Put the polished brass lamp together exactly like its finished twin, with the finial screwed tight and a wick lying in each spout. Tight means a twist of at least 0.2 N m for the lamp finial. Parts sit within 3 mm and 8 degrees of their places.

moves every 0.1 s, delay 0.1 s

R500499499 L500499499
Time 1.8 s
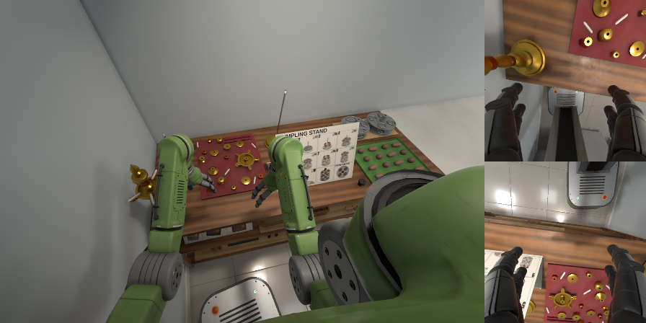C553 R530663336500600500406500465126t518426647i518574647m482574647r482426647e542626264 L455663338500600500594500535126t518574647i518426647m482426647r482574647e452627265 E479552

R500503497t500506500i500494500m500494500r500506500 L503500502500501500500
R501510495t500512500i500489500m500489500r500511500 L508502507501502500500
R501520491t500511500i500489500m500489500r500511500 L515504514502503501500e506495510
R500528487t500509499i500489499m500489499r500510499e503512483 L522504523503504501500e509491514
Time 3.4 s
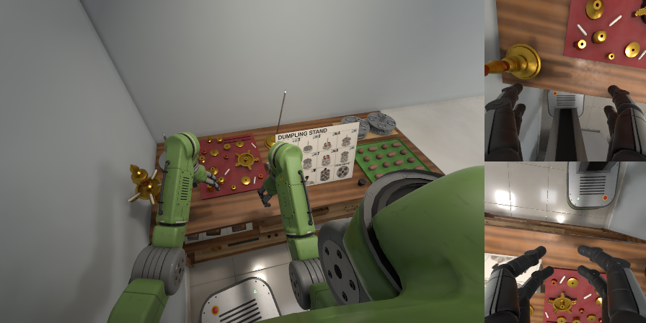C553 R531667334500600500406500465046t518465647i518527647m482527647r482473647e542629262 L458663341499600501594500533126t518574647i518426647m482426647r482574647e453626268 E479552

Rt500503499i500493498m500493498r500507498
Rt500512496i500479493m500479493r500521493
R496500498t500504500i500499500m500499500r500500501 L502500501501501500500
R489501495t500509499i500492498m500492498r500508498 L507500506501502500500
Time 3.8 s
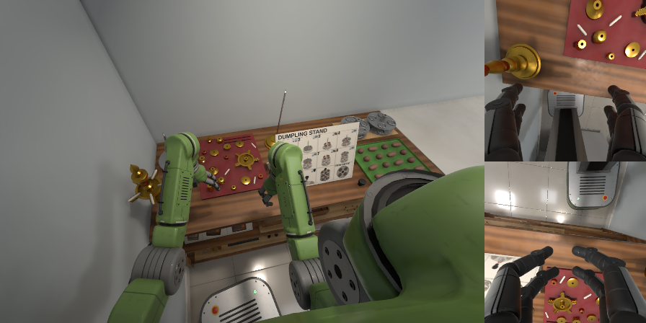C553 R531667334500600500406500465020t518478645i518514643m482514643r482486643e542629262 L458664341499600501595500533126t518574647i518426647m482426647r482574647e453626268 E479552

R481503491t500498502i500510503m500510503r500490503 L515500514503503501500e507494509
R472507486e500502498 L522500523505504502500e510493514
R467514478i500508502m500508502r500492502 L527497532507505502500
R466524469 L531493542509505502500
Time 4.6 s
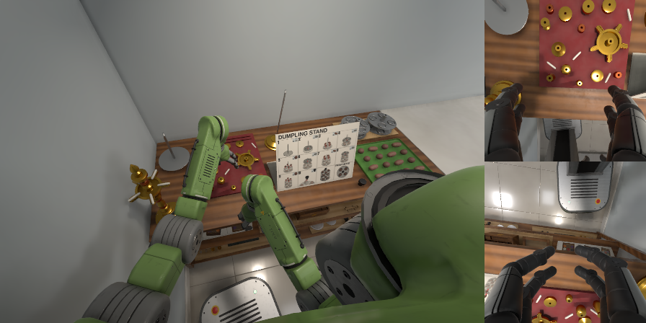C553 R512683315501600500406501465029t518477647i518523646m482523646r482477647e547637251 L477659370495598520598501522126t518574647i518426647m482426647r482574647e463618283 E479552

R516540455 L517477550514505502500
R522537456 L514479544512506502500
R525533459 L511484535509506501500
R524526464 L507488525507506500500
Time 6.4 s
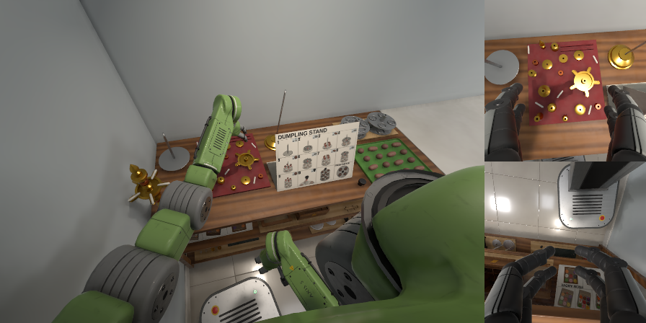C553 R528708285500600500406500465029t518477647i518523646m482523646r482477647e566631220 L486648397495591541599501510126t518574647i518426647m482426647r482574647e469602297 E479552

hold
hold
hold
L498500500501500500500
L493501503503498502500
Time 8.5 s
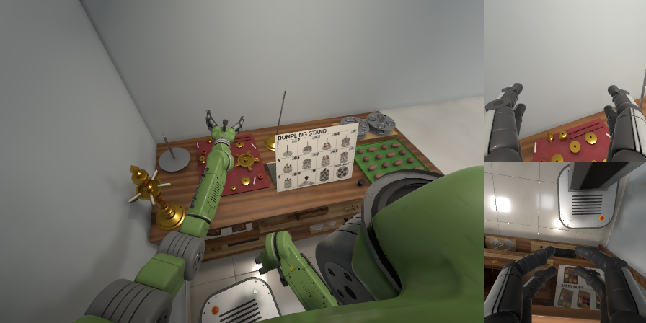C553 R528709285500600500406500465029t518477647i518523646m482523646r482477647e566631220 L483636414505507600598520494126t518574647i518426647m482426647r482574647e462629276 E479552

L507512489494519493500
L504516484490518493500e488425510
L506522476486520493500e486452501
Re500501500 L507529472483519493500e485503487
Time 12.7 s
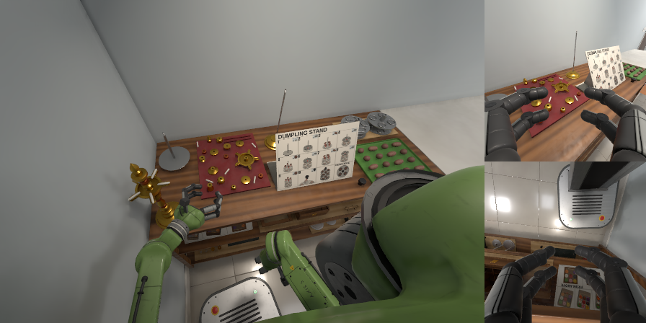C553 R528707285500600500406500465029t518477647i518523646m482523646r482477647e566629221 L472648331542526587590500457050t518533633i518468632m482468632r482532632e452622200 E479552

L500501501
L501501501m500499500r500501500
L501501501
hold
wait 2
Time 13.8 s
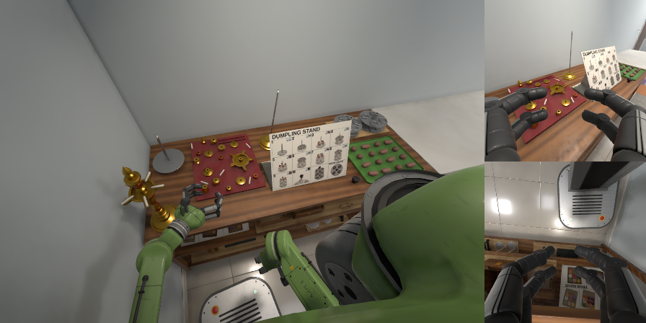C552 R529707286501600500406501465029t518477647i518523646m482523646r482477647e569630223 L473648332542525587590500456050t518533632i518467632m482467632r482533632e454622202 E479552

B505461434
B505462437
B504468447
B503477462
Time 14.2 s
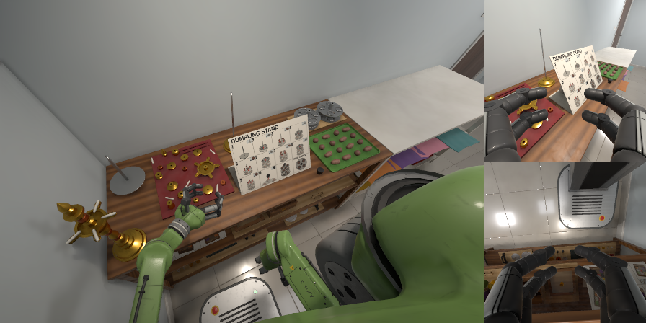C553 R527707285500600499406500465029t518477647i518523646m482523646r482477647e565629219 L472648331542526587590500456050t518533632i518467632m482467632r482533632e451622199 E479552

B501488480
B502494488
B505490480
B510480463
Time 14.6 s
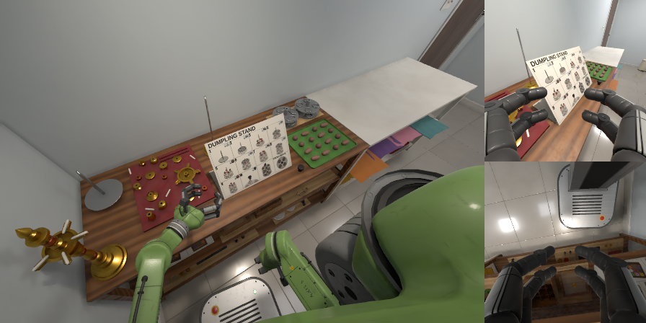C553 R527707285500600500406500465029t518477647i518523646m482523646r482477647e565629221 L471648331542526587590500457050t518533632i518467632m482467632r482533632e451622200 E479552

B514471447
B517466437
B517464435
L502500502499500500500 B516466439
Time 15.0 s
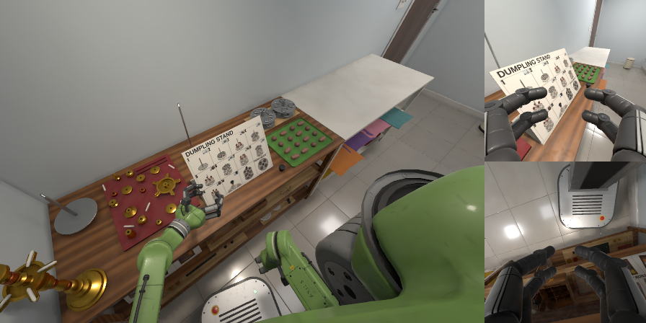C553 R529707286500600500406500465029t518477647i518523646m482523646r482477647e567630222 L473648332542526587590500456050t518533632i518467632m482467632r482533632e453622202 E479552

B513472448
B509481463
B504491482
B504495488
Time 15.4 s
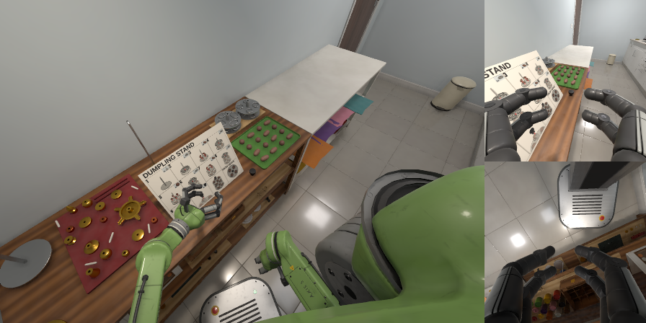C553 R527707284500600499406499465029t518477647i518523646m482523646r482477647e565629219 L471649330542527587590500456050t518533632i518467632m482467632r482533632e450622198 E479552

B509492478
L499500501 B517484460
B523477446
B526472437
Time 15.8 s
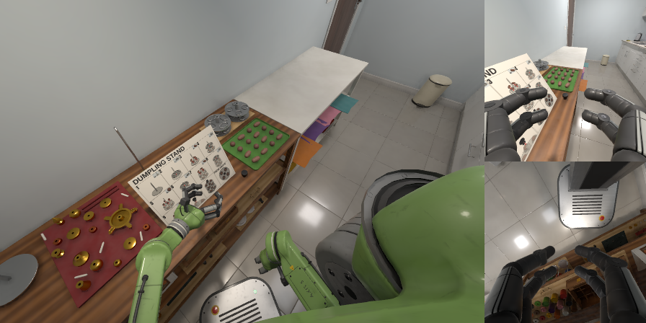C552 R529707287501600501406501465029t518477647i518523646m482523646r482477647e568630224 L473648332542525587590499456050t518533632i518467632m482467632r482533632e454622204 E479552

B527471435
B525474439
B520480451
B513486467
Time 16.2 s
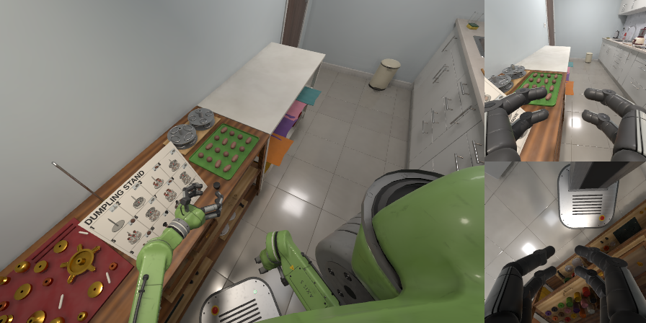C553 R527707284500600499406500465029t518477647i518523646m482523646r482477647e566629218 L472649330542527587590499456050t518533632i518467632m482467632r482533632e451622198 E479552

B506494485
hold
hold
hold
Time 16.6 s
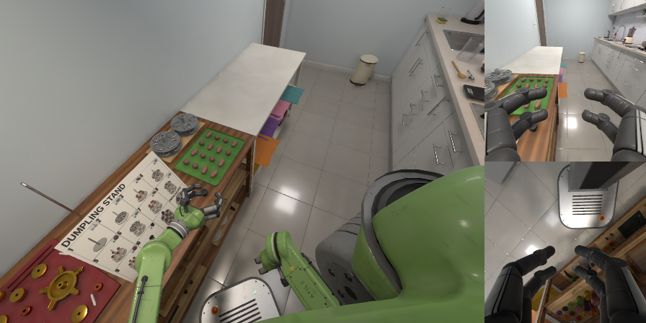C553 R527707285500600500406500465029t518477647i518523646m482523646r482477647e566629220 L472648330542526587590500456050t518533632i518467632m482467632r482533632e451622200 E479552

hold
hold
hold
hold
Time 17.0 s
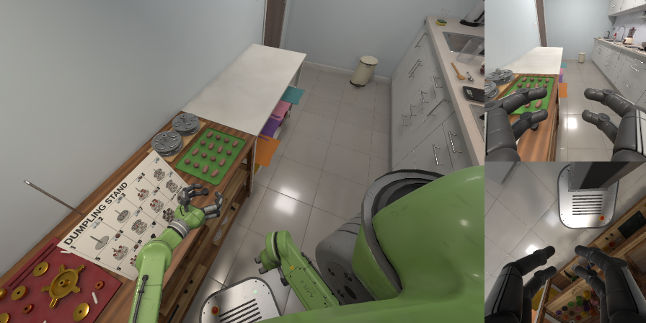C553 R528707285500600500406500465029t518477647i518523646m482523646r482477647e567629221 L472648331542526587590499456050t518533632i518467632m482467632r482533632e452622201 E479552

hold
hold
R499501500 L499501499
R500506500e500507500 L500507500e500507500
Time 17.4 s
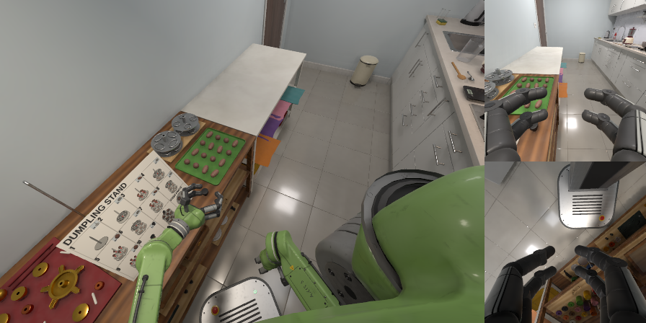C553 R528707285500600500406500465029t518477647i518523646m482523646r482477647e566629221 L472648331542526587590499456050t518533632i518467632m482467632r482533632e452622201 E479552

R500514500e500514500 L500514501e500514500
R500521500e500520500 L500521501e500520500
R500525500e500522501 L500525501e500523500
R500527500e499523500 L500527500e500525500
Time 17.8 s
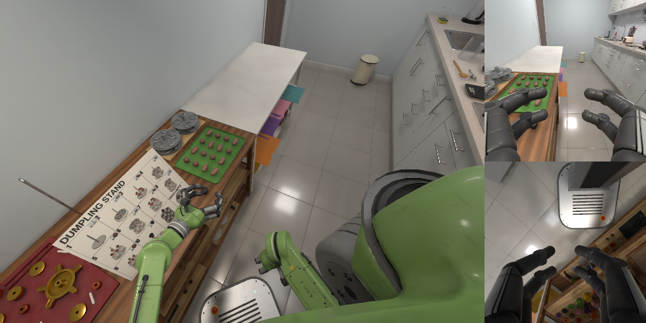C553 R528708285500600500406500465029t518477647i518523646m482523646r482477647e566630221 L472649331542526587590499456050t518533632i518467632m482467632r482533632e452622201 E479552

R500524500e500523500 L500524499e500523500
R500522500e500523500 L499523500e500522500
R500523500e500523500 L500523500e500523500
R500522500e500523500 L500522500e500523500
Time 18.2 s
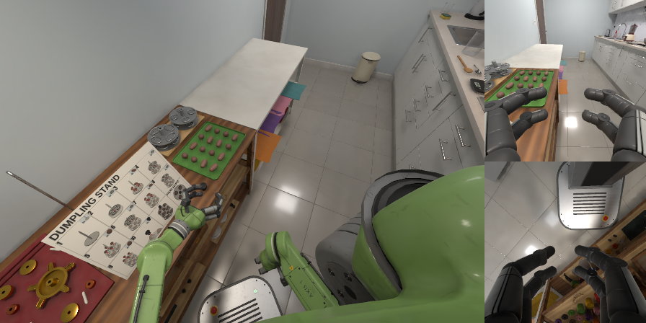C553 R528709285500600500406500465029t518477647i518523646m482523646r482477647e566630221 L472650331542526587590499456050t518533632i518467632m482467632r482533632e452623201 E479552

R500521500e500523500 L500522500e500523500
R500522500e500523500 L500523500e500523500
R500523500e500523500 L500523500e500523500
R500522500e500523500 L500521500e500522500
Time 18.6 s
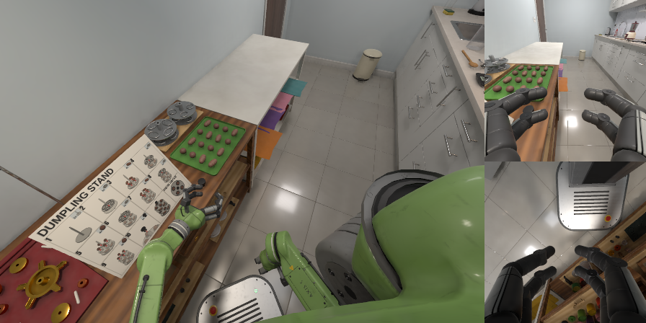C553 R528708285500600500406500465029t518477647i518523646m482523646r482477647e566630221 L472650331542526587590499456050t518533632i518467632m482467632r482533632e452623201 E479552

R500517500e500521499 L499517500e500520500
R500511500e500515500 L500511500e500514499
R500504500
L500500500
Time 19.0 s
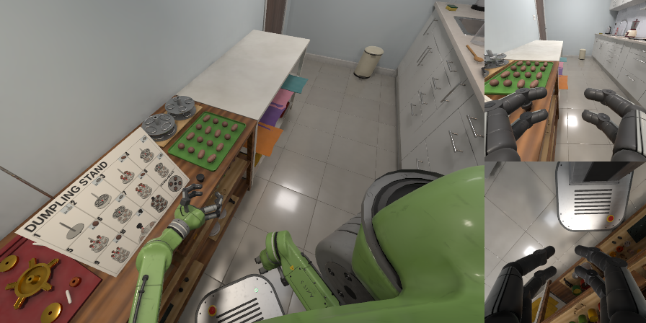C553 R528707285500600500406500465029t518477647i518523646m482523646r482477647e566629221 L472649331542526587590499456050t518533632i518467632m482467632r482533632e452622201 E479552

hold
hold
hold
L496493503500497500500
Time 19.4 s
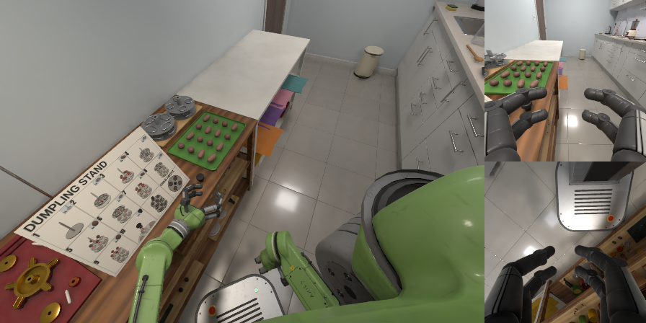C553 R528707285500600500406500465029t518477647i518523646m482523646r482477647e566629221 L472648331542526587590499456050t518533632i518467632m482467632r482533632e452622201 E479552

L492485507500494500500e499500500
L486476511500491500500e498501502
L480468514499487500500e497500504
L472458517498483501500e497497508
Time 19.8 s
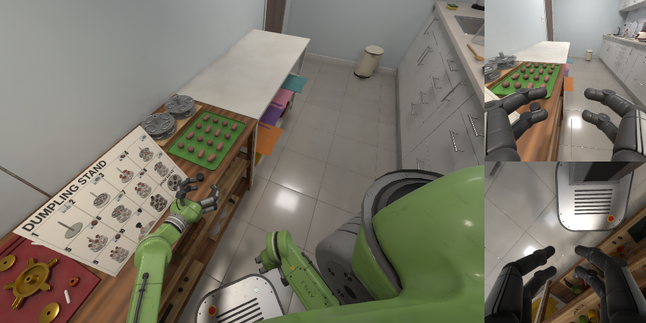C553 R528706285500600500406500465029t518477647i518523646m482523646r482477647e566629221 L468640335534527590594499465050t518533632i518467632m482467632r482533632e451621201 E479552

L465454518498480501500e497501513
Re500500500 L459453517497477501500e498507521
Re500499500 L454454514496476501500e498512529
Re500498500 L450456511494476500500e499510537
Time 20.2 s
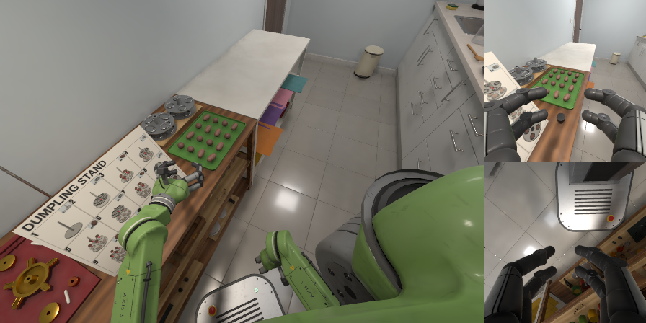C553 R528706285500600500406500465029t518477647i518523646m482523646r482477647e566629221 L452621342507530595600499493050t518533632i518467632m482467632r482533632e450622207 E479552

L447460508493476499500e499500540
L445463505492477499500e498491542
Re500501500 L443466501491477499500e497483541
L441471496490477498500e494484543
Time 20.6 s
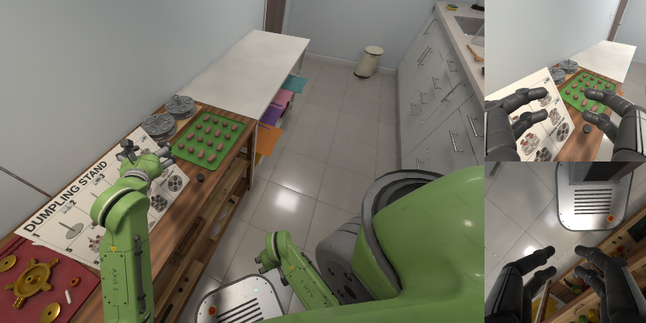C553 R528707285500600500406500465029t518477647i518523646m482523646r482477647e566629221 L429606345477539589597499525050t518533632i518467632m482467632r482533632e450624222 E479552

L440476492489478496500e490488547
L439480488489479495500e486488548
L438485483488480494500e481486544
L438490478488481493500e478483537
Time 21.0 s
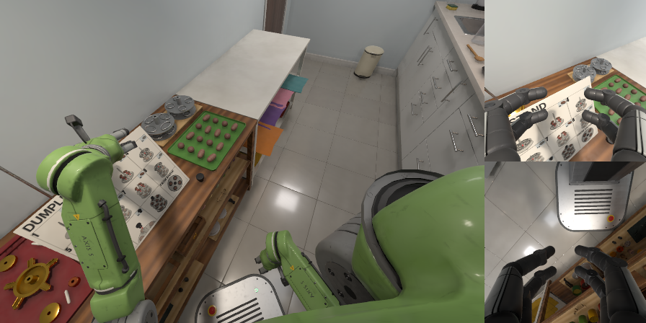C553 R528707285500600500406500465029t518477647i518523646m482523646r482477647e566629221 L404596340455553572585499553050t518533632i518467632m482467632r482533632e446618240 E479552

L439494475488482492500e475483532
L442500471489483491500e473484524
Re500500500 L443504467489485490500e472483515
Re500501500 L445509463490486489500e473482506
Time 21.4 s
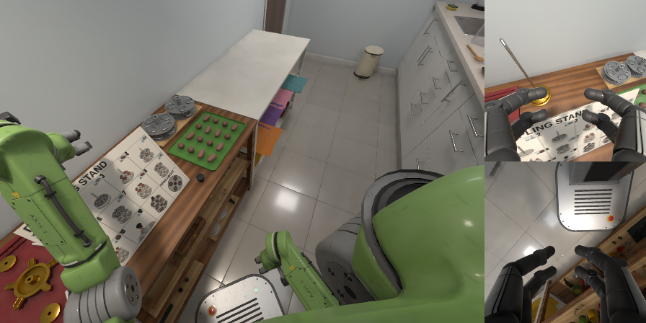C553 R528708285500600500406500465029t518477647i518523646m482523646r482477647e566630221 L378596329448569550569499573050t518533632i518467632m482467632r482533632e436612253 E479552

Re500502500 L448512460491487489500e475483499
Re500502500 L452516458491488489500e477485495
L455518457492489490500
L458521455493491489500
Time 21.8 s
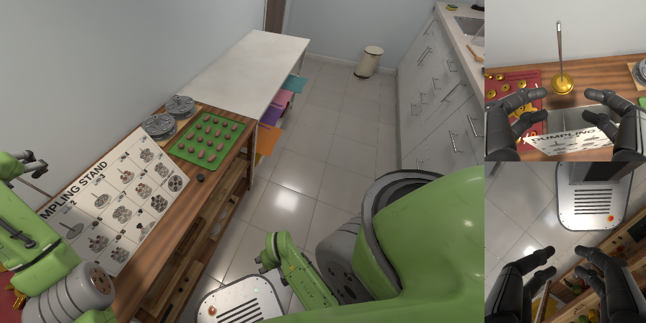C553 R528708285500600500406500465029t518477647i518523646m482523646r482477647e567630221 L357602312453583531555499584050t518533632i518467632m482467632r482533632e426605253 E479552

L460523453493492489500
L464525452493492490500
L467528451494492490500
L470530450495493490500
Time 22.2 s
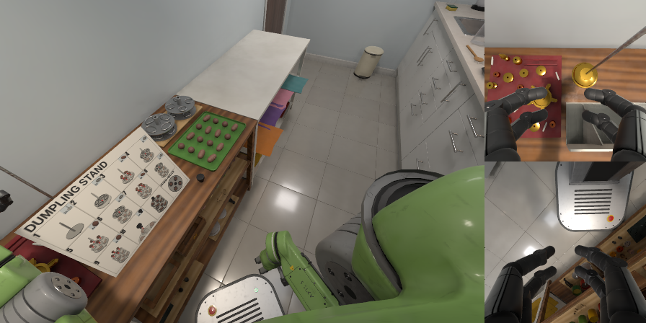C553 R528708285500600500406500465029t518477647i518523646m482523646r482477647e567630221 L341613292465592517544500590050t518533632i518467632m482467632r482533632e417601249 E479552

L472531449495494490500
L475532449495495491500
L478533448496496491500
L482534448497496492500e484508484
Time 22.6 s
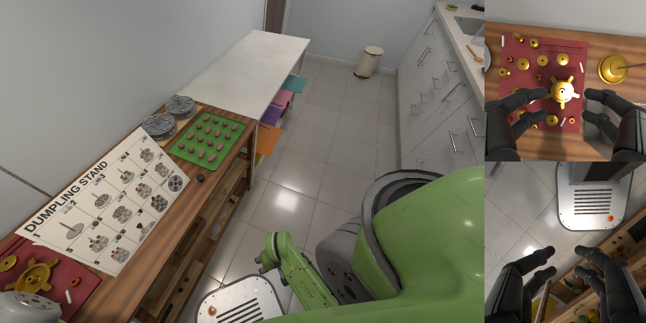C553 R528708285500600500406500465029t518477647i518523646m482523646r482477647e567630221 L329627271478597509537500593050t518533632i518467632m482467632r482533632e409600243 E479552

Re500500500 L484535448497497492500e484512484
L487537448496497493500
L489537448496497493500
L492539448497498494500
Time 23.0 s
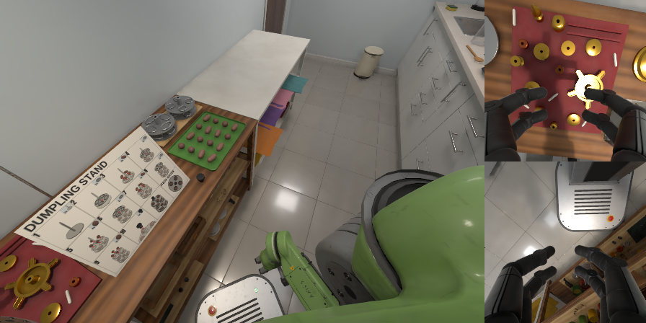C553 R528707285500600500406500465029t518477647i518523646m482523646r482477647e567630221 L323643248490599504532500595050t518533632i518467632m482467632r482533632e402603235 E479552

L495538450498498495500
L499536457498499496500
L501531464498499497500
L502525475
